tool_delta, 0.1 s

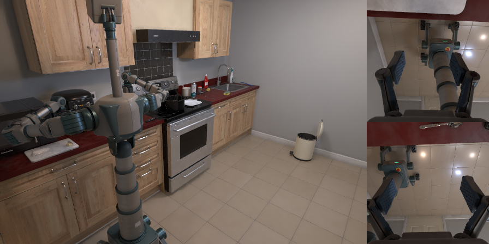R -450 487 1720, 0 100 0, 67 0 74, 96. L -789 580 1307, 0 100 0, 67 0 74, 70. Base. Camera 1649, 0 36 93, 100 0 0

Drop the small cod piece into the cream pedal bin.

R500500500500500500500 L512504505 B500500500
